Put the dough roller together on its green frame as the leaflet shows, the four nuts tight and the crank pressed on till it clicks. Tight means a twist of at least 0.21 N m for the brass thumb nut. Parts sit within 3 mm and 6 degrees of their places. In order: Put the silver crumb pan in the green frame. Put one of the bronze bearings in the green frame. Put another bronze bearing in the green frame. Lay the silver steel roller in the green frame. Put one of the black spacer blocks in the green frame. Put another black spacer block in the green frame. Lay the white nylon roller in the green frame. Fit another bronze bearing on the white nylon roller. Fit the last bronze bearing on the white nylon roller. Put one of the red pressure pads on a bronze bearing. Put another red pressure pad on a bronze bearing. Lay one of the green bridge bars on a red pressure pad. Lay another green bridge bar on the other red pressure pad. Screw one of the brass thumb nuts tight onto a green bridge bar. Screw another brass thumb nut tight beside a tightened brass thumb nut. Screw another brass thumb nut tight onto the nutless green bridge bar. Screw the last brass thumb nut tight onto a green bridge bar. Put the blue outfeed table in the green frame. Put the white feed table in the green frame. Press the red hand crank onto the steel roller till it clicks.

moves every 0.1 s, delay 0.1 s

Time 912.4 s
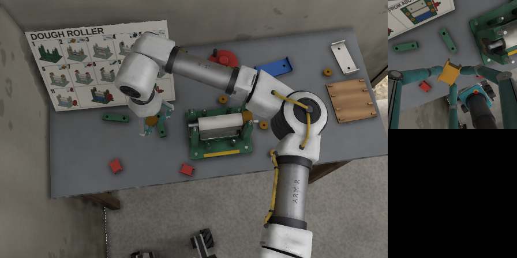C571 R478742339501600501582500442032t500475700i519510700m484512700e565678314

R564475508500444499500
R559493506500452499500
R542516504500468499500
R523529502
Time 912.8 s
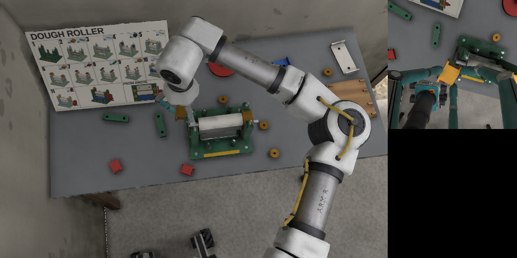C571 R499735343500600502600500502032t500475700i519510700m484512700e581677307

R507532500
R501527499
R499521498500500499500e502506499
R499517498
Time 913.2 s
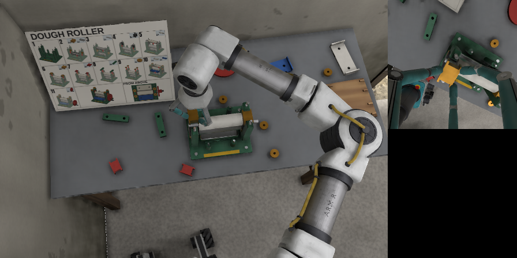C571 R503745343501600502599499511032t500475700i519510700m484512700e583681306

R499511499
hold
hold
hold
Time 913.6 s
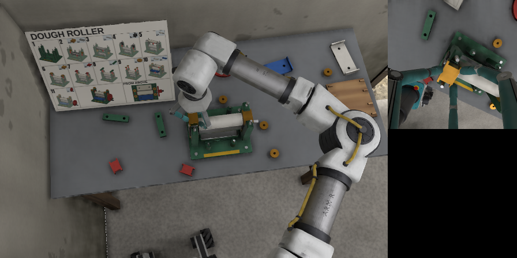C571 R503750343501600502599499511032t500475700i519510700m484512700e583682306

R500499498500501505500
R501500498499501508500
R502501498499501508500
R502503499
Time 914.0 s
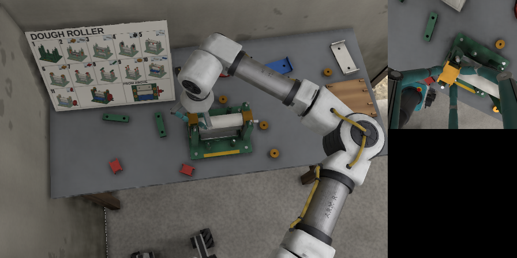C571 R503750343495600501599505510032t500475700i519510700m484512700e587683304

R500506500
R499508500
R500509499
R500508499
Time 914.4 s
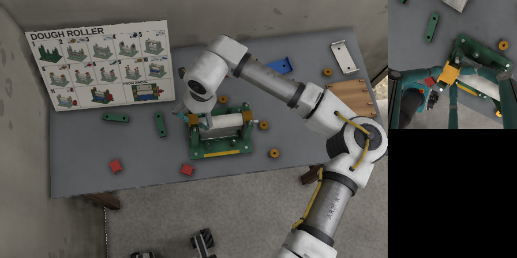C571 R503753343493600501599507510032t500475700i519510700m484512700e588685303

R500505498
hold
hold
hold
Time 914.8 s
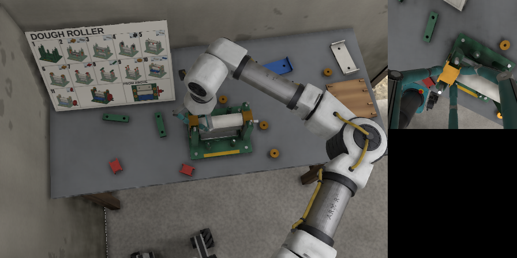C571 R504755343493600501599507510032t500475700i519510700m484512700e588685303

R498504499501500500500
R497509498502500501500
R497512498
R498510498t500504499i498499500m498498500
Rt500507498i497499500m497496500
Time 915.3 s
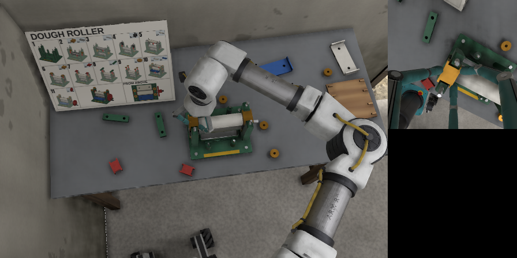C571 R503758343493600502599507510032t500475700i519511700m484512700e588687303

Rt500509497i496498499m495494500
R499499498501500500500t500512495i495494498m496490499
Rt500514495i495491497m497487499
Rt500516495i496488497m498484498
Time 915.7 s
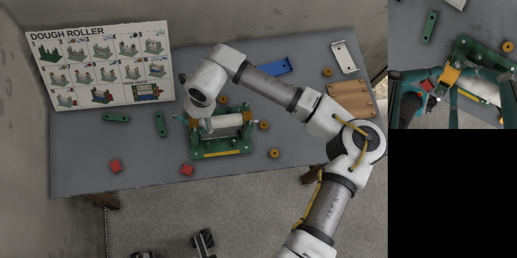C571 R503759343493600503599507510033t500476699i517513700m482513700e588687303

R499498498500500500500
Rt500485500i507505500m497503500
Ri511508500m495504500
Rt500484500i513510500m493506500
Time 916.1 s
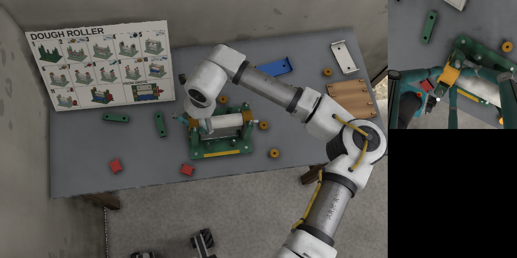C571 R503759343493600503599507510039t500470699i519513699m481513699e588687303

R499499499t500491500i504503500
Rt500498500i497497500m500499500
Rt500502500i494494500m502497500
Ri496495500m502496500
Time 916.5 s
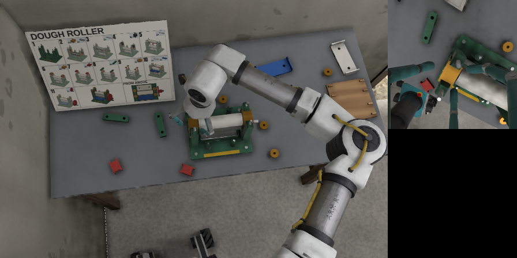C571 R503759343492600503599507510056t500458699i525518699m476517700e588687303

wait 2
Ri500499500m500498500
Rm500497500
Rm501497500
Rm501497500
hold
R499497499m502497499
R498486499
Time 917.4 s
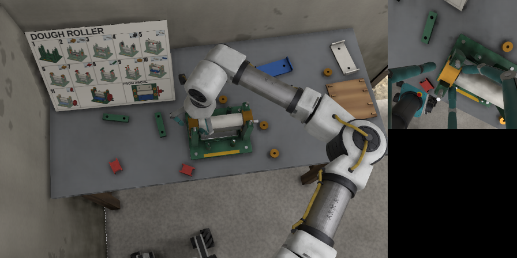C571 R503759343493600503599507510049t500460699i523514699m477513700e588687303

R498472499
R497453498m501498499
R496441497m499502500
R483441492500498499500e488477508
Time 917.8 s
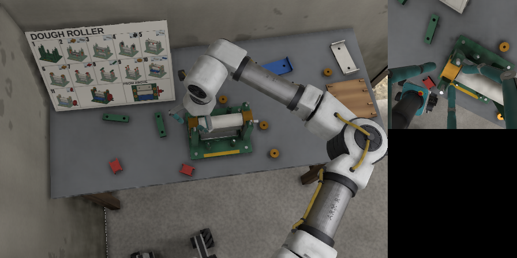C571 R503749343492600503599507510048t500460699i523513699m479511699e588683303

R468454486500495499500e476480514
R452484480500493498500m499501501
R444512477500491498500
R441532475499490497500
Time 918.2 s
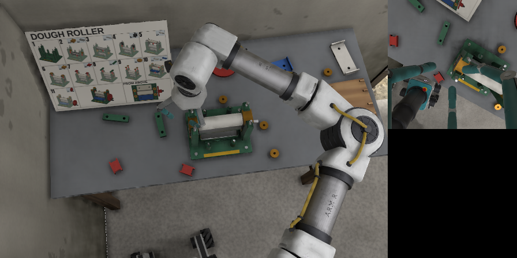C571 R492737339493600503599506516049t500460699i523513699m477513699e577678309

R440538475499489498500
R440540475500488498500
R441542475500488498500
R442543475500488498500
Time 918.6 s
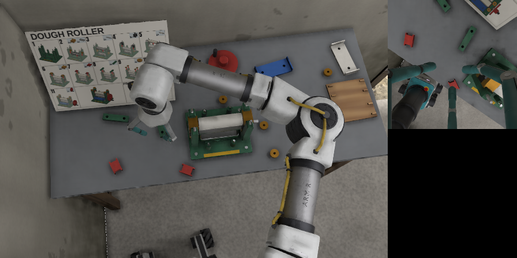C571 R472750331496600501596503529049t500460699i523513699m477513700e558684316

R442542476500488499500
R442542476500489499500
R443541477500490499500
R451541479500492499500
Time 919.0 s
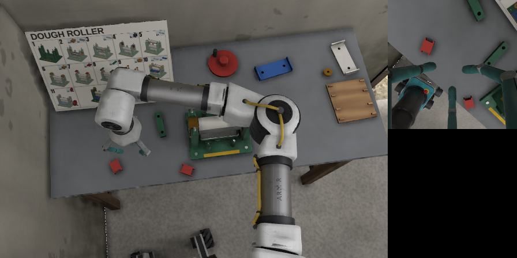C571 R449767322499600500590501543049t500460699i523513699m477513700e538692318

R462539484501494499500
R478533490
R490525495
R497515498
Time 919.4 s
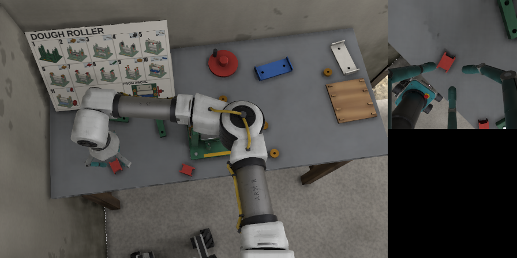C571 R440778318501600500588499548049t500460699i523513699m477513700e527698316

R499507499500500501500
hold
hold
hold
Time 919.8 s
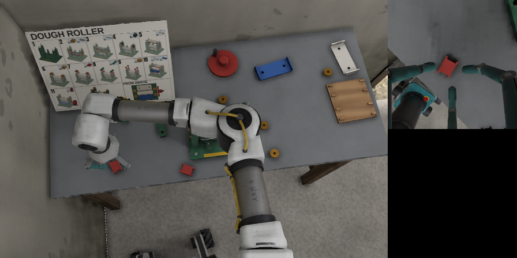C571 R439781318500600500588500548049t500460699i523513699m477513700e528699316

R500507499
R500515498
R500522498
R500523498
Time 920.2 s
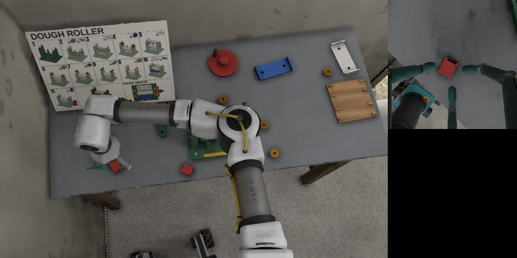C571 R439785318500600500588500548049t500460699i523513699m477513700e528701316

R499519499
R499515499
hold
R500504499
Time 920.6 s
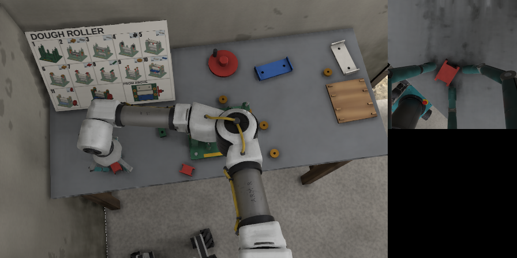C571 R439791318500600500588500548049t500460699i523513699m477513700e527704315

hold
hold
hold
Rt500513501i490494500m510495500
Rt500514501
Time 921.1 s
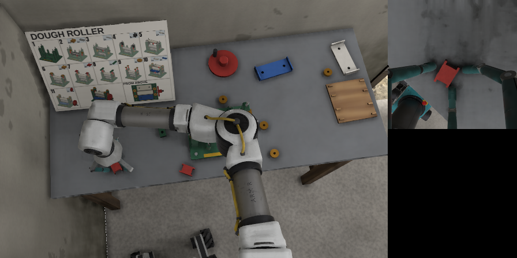C571 R439792318500600500588500548049t500460699i523513699m477513700e527704315

Rt500513500m509495500
Rt500508499m507495499
Rt500512498i495496499m508493498
Rt500515497i494494498m509491497
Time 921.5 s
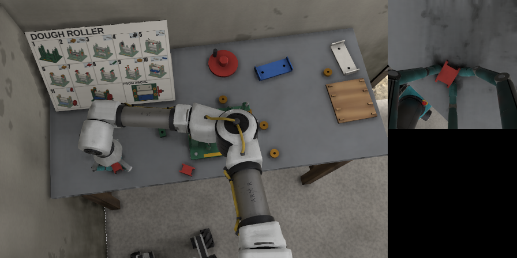C571 R439791318500600500588500548030t500471700i515510700m486510700e527704315

R499499499t500518496i493492498m509489496
Rt500520495i493489497m508487495
Rt500522494i492487496m508485494
hold
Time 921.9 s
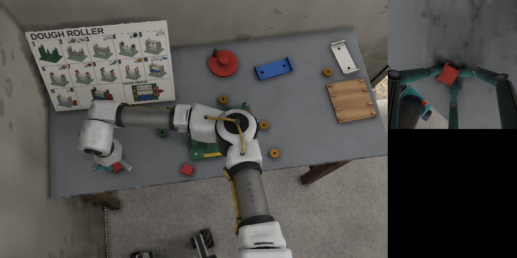C571 R439791318500600500588500548027t500473700i514510700m487510700e527704315

hold
R501488499
R504476501
R515463505500502500500
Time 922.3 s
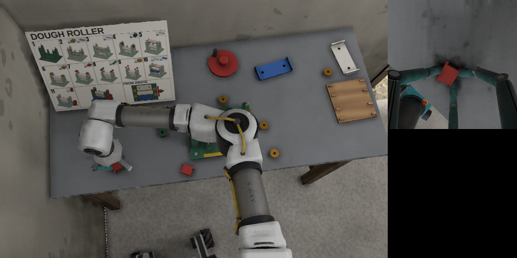C571 R440788318499600500588500548027t500473700i513510700m487510699e528703315

R528457510500505500500
R541453514500507500500e543472506
R550450516500508500500
R553449518500509499500
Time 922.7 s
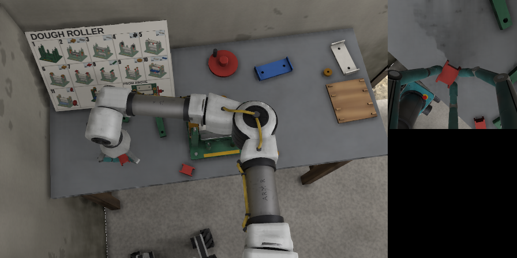C571 R452773323499600501591501542027t500473700i513510700m487510699e541694317

R552449520500510499500
R552450520501511499500
R554451519501511499500
R555451518500511499500
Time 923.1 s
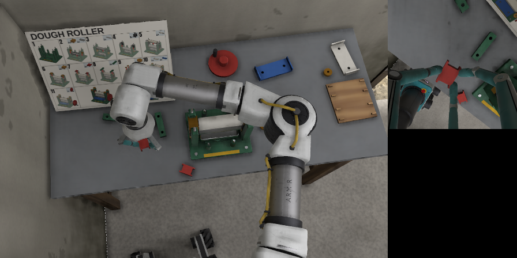C571 R470756330499600502595500530027t500473700i513510700m487510699e559685316

R556452518500511499500
R557453520500510500500
R557457520500509500500
R554476520500508499500
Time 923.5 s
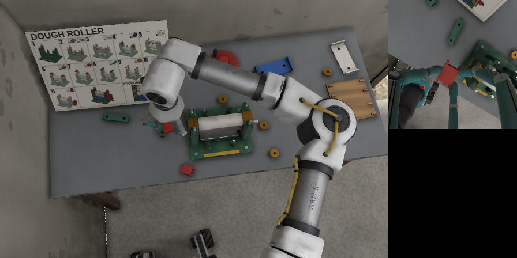C571 R490740337499600502598501518027t500473700i513510700m487510699e575678310

R547499517500506499500
R532520511500504499500
R517530505
R505530501
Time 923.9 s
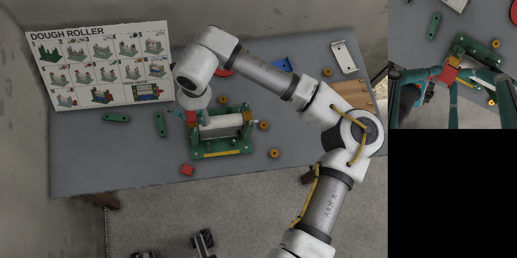C571 R504744342500600502599500512027t500473700i513510700m487510699e584680305

R500525501501500499500
R498521501
R498517501e502503499
R498511500e502501499
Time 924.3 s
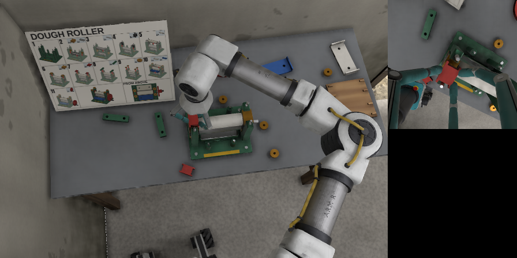C571 R504753343500600502599499512027t500473700i513510700m487510699e584683306

Re502500499
hold
hold
R500499500501500503500
R501499501502500505500
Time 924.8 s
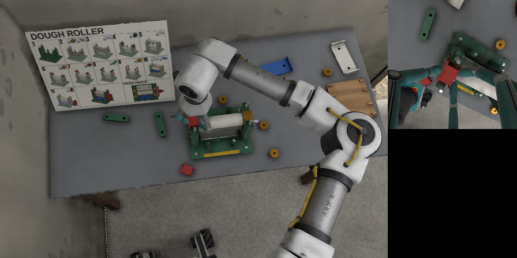C571 R503754343500600503599499512027t500473700i513510700m487510699e585683305

R501500501502500505500
R500502500
R499505499
R499507499
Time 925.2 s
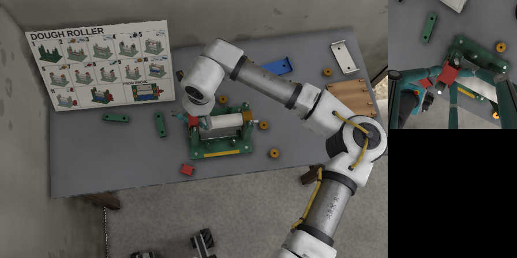C571 R503754344495600504599504512027t500473700i513510700m487510699e587684304

R500508499
R500507499
R500506499
hold
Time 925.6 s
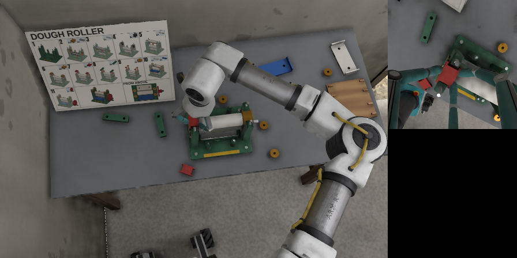C571 R504757344495600504599504512027t500473700i513510700m487510699e587685304

hold
hold
hold
Rt500485500i512507500m488507500
hold
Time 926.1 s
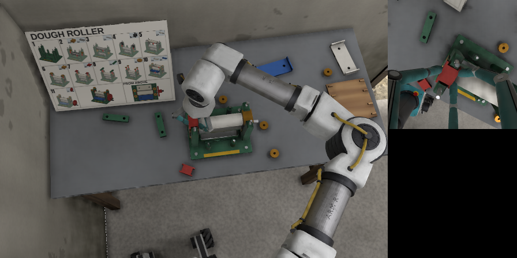C571 R504758344495600504599504512027t500473700i513510700m487510699e587685303

Rt500485500i511507499m489507499
Rt500488499i506503500m494504500
Rt500498499i500499500m500499500
Rt500502499i498497500m501497501
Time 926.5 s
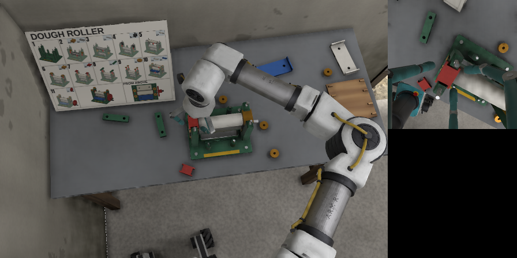C571 R504758344495600504599504512058t500454700i525517699m475517698e587685303

Rt500505500m502497501
hold
Rt500502500m501499500
Rt500501500
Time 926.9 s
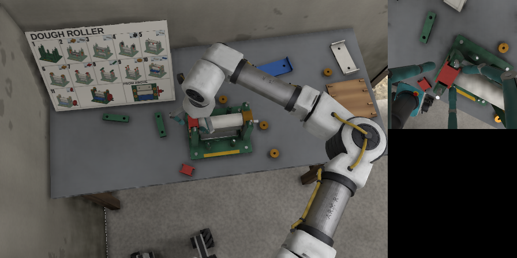C571 R504758344495600504599504512050t500460699i523514699m477514699e587685303

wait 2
R500486499
R500472499
R499453496500498500500
R497445489500493499500
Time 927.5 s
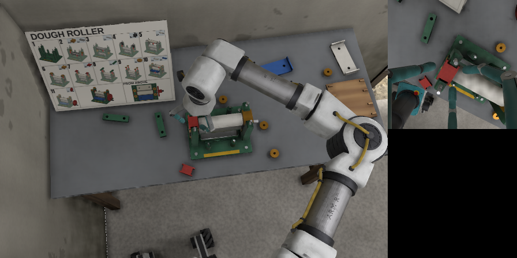C571 R504750344495600504599504513050t500460699i523514699m477514699e588683304

R493453473500479498500
R489473457500463497500
R487501447499450497500
R487524447499444496500e500508500
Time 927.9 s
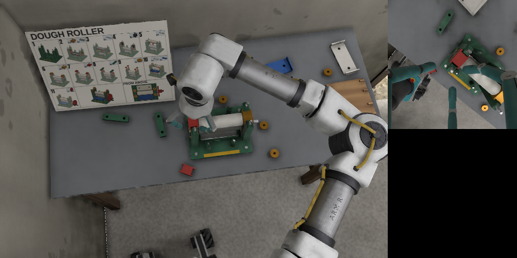C571 R501739332496600503588502547050t500460699i523514699m477514699e587679304

R487545453498444496500e497516502
R488557461499447497500e495521502
R490566472499461498500e496527501
R493568483499476499500e496528500
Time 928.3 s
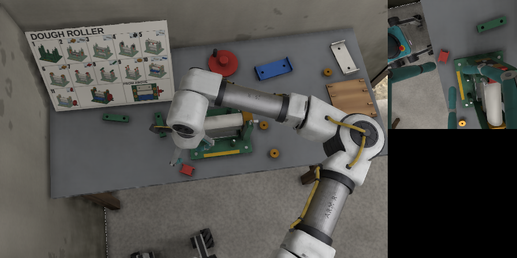C571 R497757318499600501545500589050t500460699i523514699m477514699e585685305

R496562490499489500500
R498552494
R499538496
R499526497
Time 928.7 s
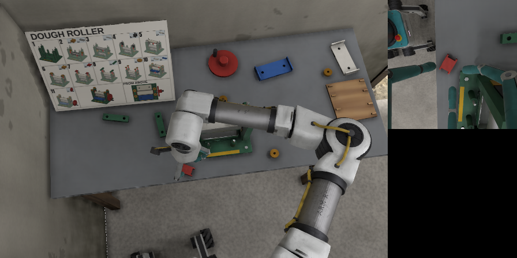C571 R496777316500600499536501593050t500460699i523514699m477514699e583693305

R499514498501500500500
hold
R500501499
hold
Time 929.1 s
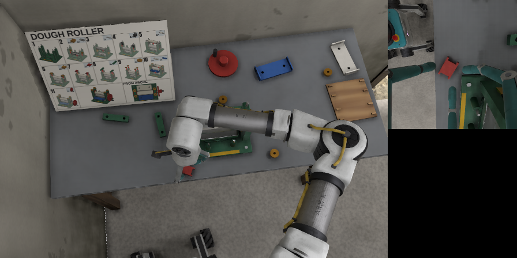C571 R496781316500600500536500593050t500460699i523514699m477514699e583695305

hold
hold
R500507499
R501516500
R501523500
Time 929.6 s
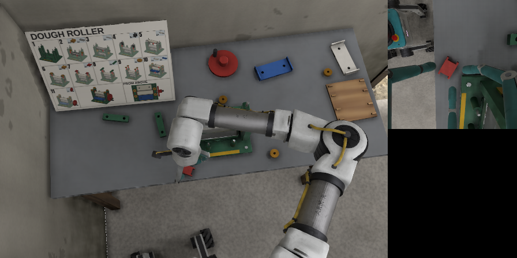C571 R496782316500600500536500593050t500460699i523514699m477514699e583696305

R500524500
R499520499
R499515499
hold
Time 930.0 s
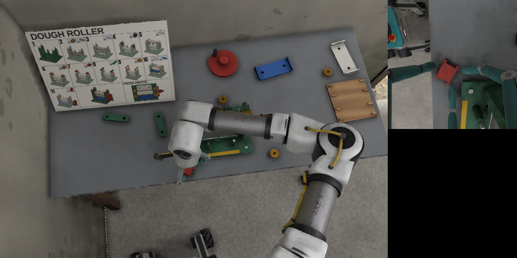C571 R497790316500600500536500593050t500460699i523514699m477514699e583699304

hold
R500500499
hold
hold
hold
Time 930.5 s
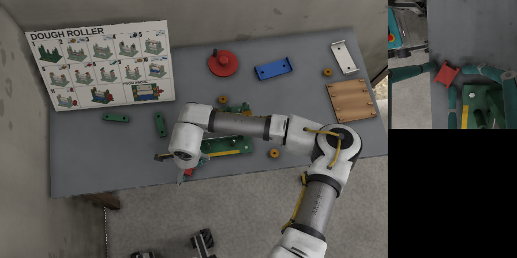C571 R497792316500600500536500593050t500460699i523514699m477514699e583700304

Rt500514500i490494500m510494500
hold
Rt500513500
Rt500508500i497497500m504497500
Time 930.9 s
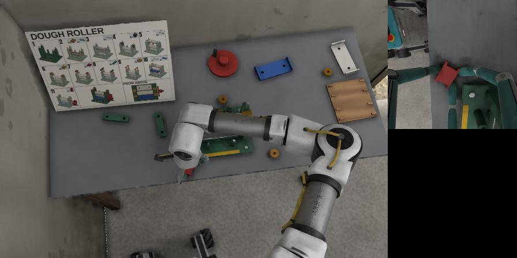C571 R497792316500600500536500593031t500471700i515510700m485510700e583700304

Rt500512500i496495500m505496500
R499499499t500515498i494493499m507493499
Rt500518497i493490498m508491498
Rt500519494i492488496m509488496
Ri491485494m509486494
Rt500517495i491484494m508484494
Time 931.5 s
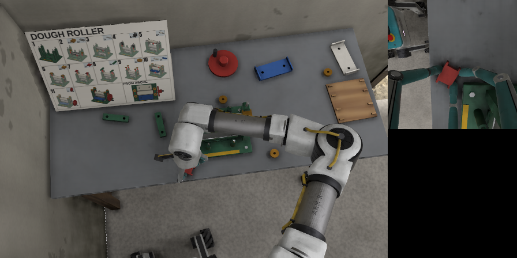C571 R497791316500600500536500593028t500473700i514510700m486510700e583700304

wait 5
R499500499
hold
hold
R500488498
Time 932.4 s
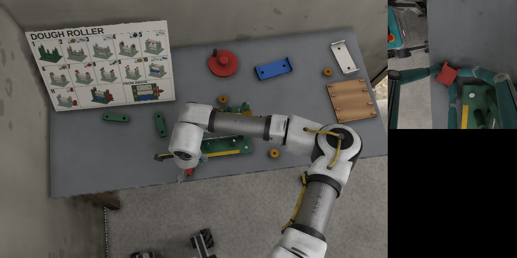C571 R497792316500600500536500593028t500472701i514509700m486509700e582700304

R501474498
R501454499
R501441500
R501430501e506468501
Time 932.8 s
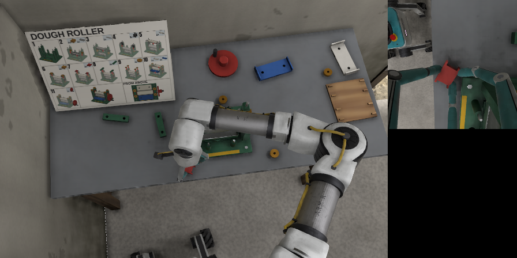C571 R497779316499600500536500593027t500472701i514508700m486508700e584695304

R502424503500503500500
R512424509500511500500
R524430517500521500500
R540442527500530500500
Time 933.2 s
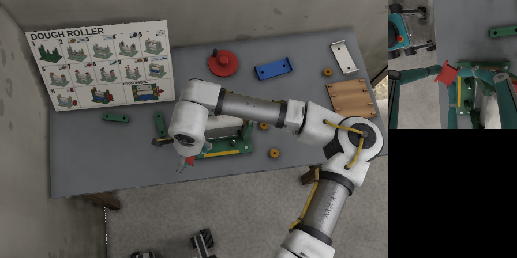C571 R501754319499600501546500589027t500472701i514508700m486508700e588684303

R552453534500536500500
R560464538500539499500
R562469539500541500500
R561473540500541500500
